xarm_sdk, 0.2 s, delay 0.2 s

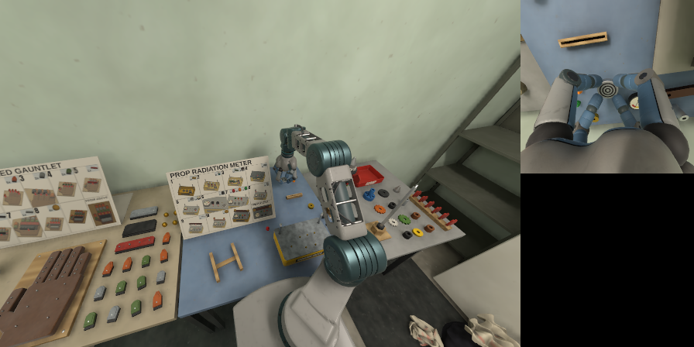R 634 -152 72, 1 -1 -100, 80 60 0, 32, tips 0 -25 157, 26 0 157, 0 26 157, -25 0 157. Base. Camera 21 142 723, 71 -19 -68, -25 -97 0
arm.set_servo_cartesian([633.8, -151.6, 72.4, 179.8, 0.5, 126.9])
arm.set_gripper_position(171)
arm.move_thumb(0.0, -24.8, 157.2)
arm.move_index(26.4, 0.0, 157.0)
arm.move_middle(0.0, 26.5, 157.2)
arm.move_ring(-25.1, 0.0, 157.3)
base.move(0.0, 0.0, 0.0)

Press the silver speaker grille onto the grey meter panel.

arm.set_servo_cartesian([542.6, -140.0, 110.4, 180.0, 0.3, 140.8])
arm.set_gripper_position(92)
arm.move_thumb(0.0, -17.9, 154.7)
arm.move_index(16.8, 0.0, 153.2)
arm.move_middle(0.0, 15.5, 152.7)
arm.move_ring(-15.0, 0.0, 153.0)
